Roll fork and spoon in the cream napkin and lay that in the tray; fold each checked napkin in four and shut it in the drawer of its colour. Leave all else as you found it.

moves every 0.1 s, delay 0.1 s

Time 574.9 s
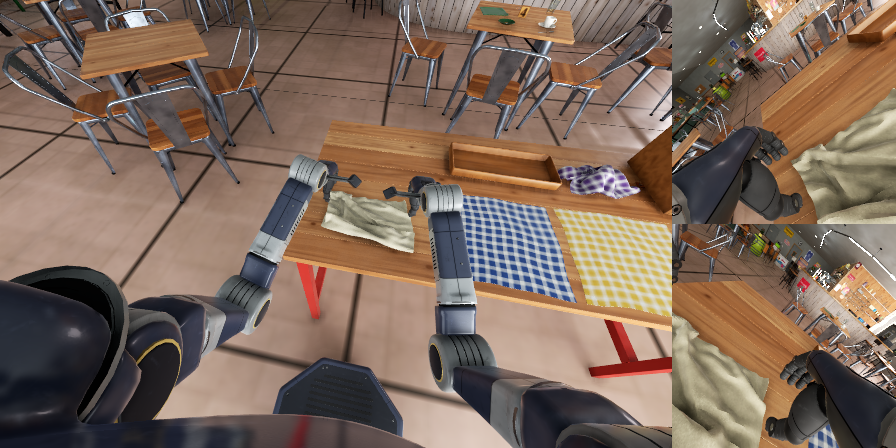C555 R553640373502599516518484597057t515511624i521583625m504583625r488583622l472586609e552621267 L492640386502599513480513403058t515489624i521417626m504417625r487416622l472413609e451620289 E512554

R499499505 L502499503501500500500
R499499501
hold
hold
R500504505499502501500t500501500i500499500r500498500l500498500 L501504504498500500500t500499500r500501500l500502500
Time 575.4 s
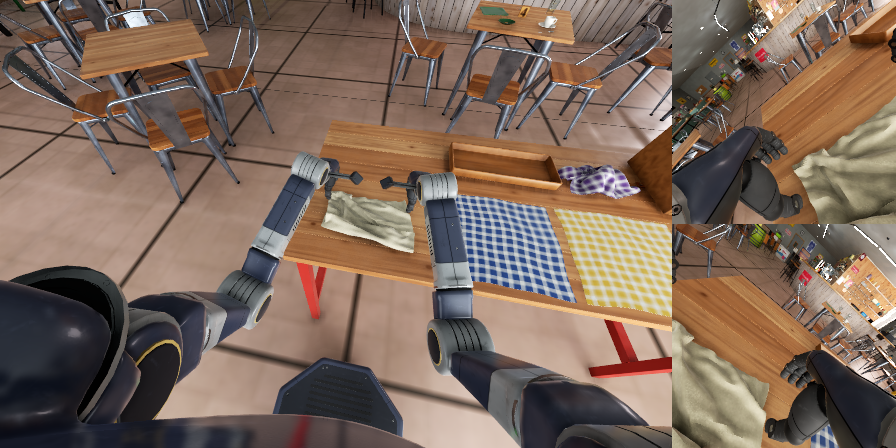C555 R552640376503599513519486597060t515510624i521584625m504585625r488584622l472587609e552620270 L493640388503599514480514403059t515490624i521416625m504416625r487416622l472413609e451620290 E512554

R500508511497504501500t500506500i500497500m500498500r500496500l500495500 L502508510496500500500t501493500i500503500m500502500r500503500l500503500
R499511517495505501500t500504500i500496500m500496500r500497500l500497500 L503511515495500501500t500497500m500503500l500503500
R499513519494506501500t500504500i500498500m500498500r500496500l500496500 L503513517495500501500t501494500i500503500m500502500r500504500l500503500
R500514519495506502500t501510499i500494500m500497499r500496500l500497500 L503514518495500501500t501486498i499508499m500505499
R500513517496505502500t500504500m500495500r500495500l500496500 L503514516495500501500t500498500i500504500m500505500r500504500l500503500
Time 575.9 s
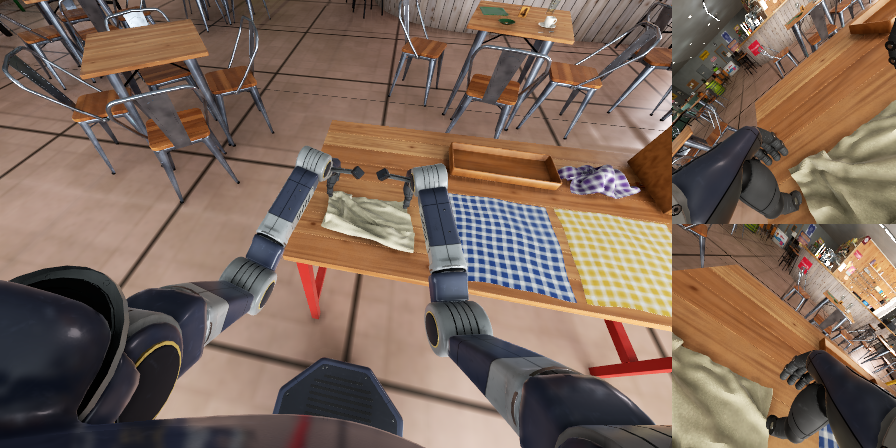C555 R552646383501600505528495596052t515514624i521581625m504582625r488580622l472582609e550613280 L494646394501600505480506402051t515485624i521419625m504418625r487419622l472418609e454614299 E512554

R499512512496504501500t500503500i500495500r500496500l500496500 L502513512497500501500t500497500i500503500m500503500
R499511507497503500500i500497500m500495500 L501512508498500501500t499506501m500502501l500502500
R500511503t500502500i500499500m501500500 L501511503
R500510500t500509499i500496500m500499500 L501510500m500501500
R500510498t500502500i500499500m500499500 L500510498t500501500
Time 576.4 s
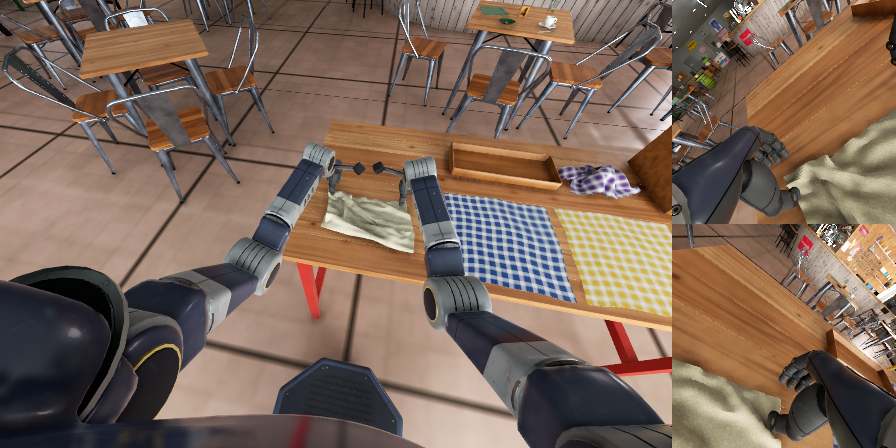C555 R552653388500600499533501594041t515520624i521575625m504577625r488575622l472577609e550608285 L495653399500600500480500402045t515483625i521423625m504423626r487422622l472420609e456610303 E512554

R500510498t500507499i500496500m500496500 L500509499
R500509499t500495501i500501500m500498500 L500508499
R500507499 L500508499
R500506499 L500506499
R500505498 L500504499
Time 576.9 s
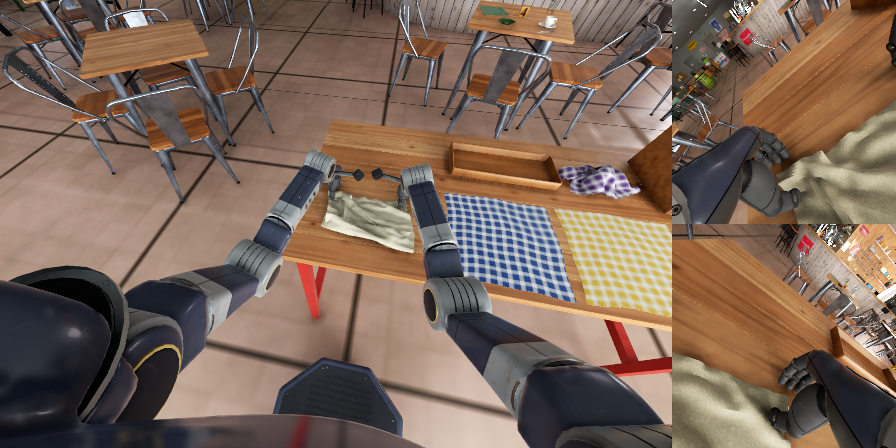C555 R551658388500600500533500594038t515520625i521574625m504574625r488575622l472577609e550609285 L495658399500600500480500402045t515483625i521423625m504423625r487422622l472420609e456610302 E512554

R500503498t500499500
hold
hold
R500503498t500501500i500498500m500498500r500497500l500497500 L499502498t500497500i500503500m500503500r500503500l500503500
R500503496t500506499m500499500r500494500l500494500 L499502496t501494500m500501500r500506500l500506500
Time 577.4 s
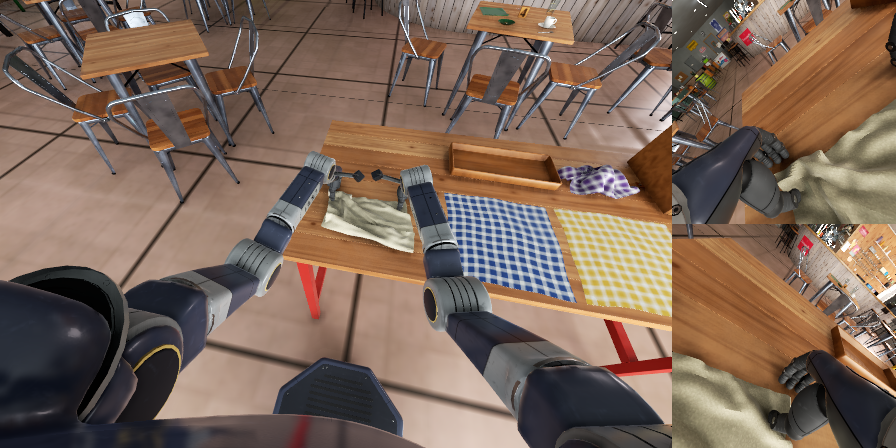C555 R551659389500600500533500594039t515520624i521574625m504574625r488575622l472576609e550608285 L495659400500600500480500402044t515483624i521424625m504424625r487423622l472421609e456610303 E512554

R500503495t501517497i500492499m500496499 L499502495t501484497i500508499m500504499l500506500
R499503495t502528492i499487497m500493498r500496500l500496500 L499502495t501481496i500509498m500505499r500505500l500505500
R499503496t503528490i499484496m500491497r500497500l500497500 L499502496t502475493i499513497m500508498r500504500l500504500
R499502495t502520492i499487496m500491498r500495500l500496500 L499501495t502477492i499514497m500509498r500505500l500504500
R499500495t501510497i500491498m500493499r500494500l501495500 L499500494i500511498m500508499r500505500l500505500
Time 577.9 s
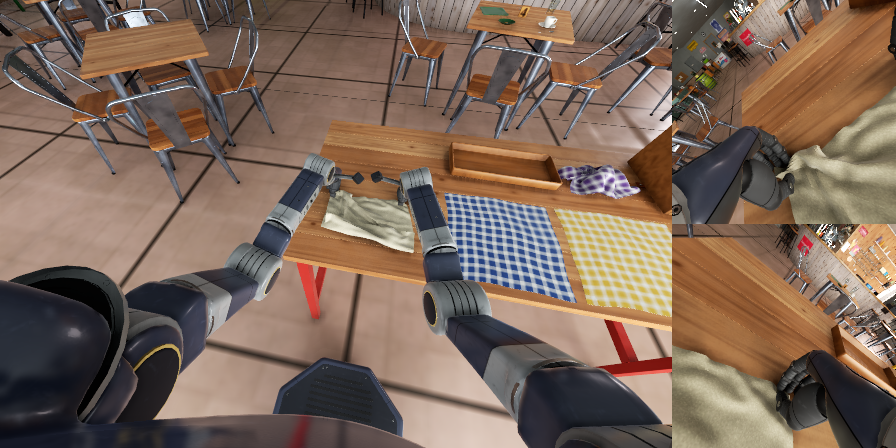C555 R551659387500600500533500594000t517549616i520560622m504564622r488567622l472569609e550610283 L494659398500600500480500402005t517456618i520439623m504433623r487431622l472429609e455612301 E512554

R499500495m500495500l501495500 L499499495t501490496i500508498m500507499r500505500l500505500
R499500495t501507498i500491498m500496500r500496500l500495500 L499499495t501492498i500509498m500505500r500505500l501505500
R499500495t501508497i500489497m500496500r500496500l500495500 L499499495t501492497i499510497m500505499r500505500l501505500
R499500495t501507497m500496500r500495500l500496500 L499499495t501491497i499512497m500504500r500504500l500504500
R499500495t501508496i499490497m500496499l500496500 L498500496t501490496i500513496m500504500r500504500l500504500
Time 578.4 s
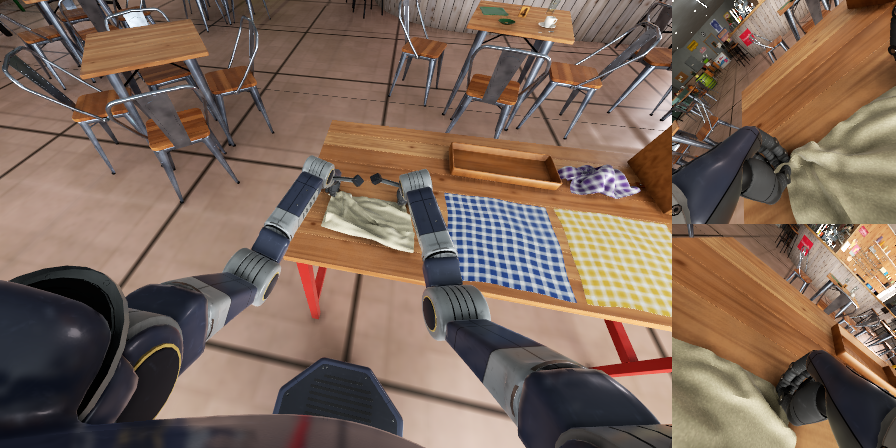C555 R551659385500600500533500594000t517552617i521556623m504557623r488560622l472561609e549611282 L494659395500600501480500402000t517452618i520439624m504441622r487439622l473437609e455614299 E512554

R499500495t502509496i499490497m500496499r500497499l500497500 L498500496i500514496m500504500r500503500l500503500
R499500496m501496499r500497499l500497500 L499500495t502488495i500515495m501505499r500504500l500504500
R499500497t502510496i500489496m501495499
R499500497t502510495i499488496r500498500l500498500 L500500497t502487494i499516494m500504499r500503500l500503500
Rt502511495r500498500 Lm500504498
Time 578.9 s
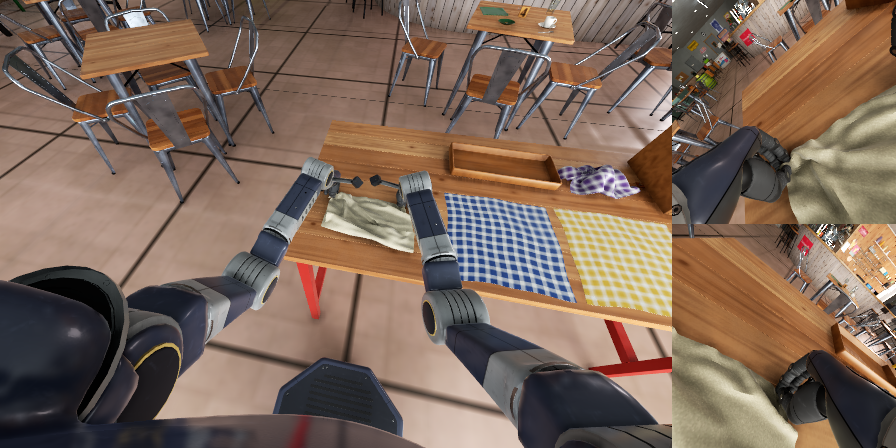C555 R550659384500600500533500594000t517552618i521556624m504556624r488555621l472557609e549613280 L494659394500600501480501402000t517451619i522439625m504444623r487444622l472442609e454615298 E512554

Rt502512494i499487495m500494498l500498500 Lt501486493i499517494m500505498r500502500
Rr500498500 L500500499l500501500
Rl500498500
Rt502513494i499487495m500494498 Li498518493l500501500
Rr500499500 Lr500501500
Rt502513493 Lt501485493m500505498
Rt502514492i499486494m501493497r500498500l500499500
Ll500501500
hold
Li498519493r500501500
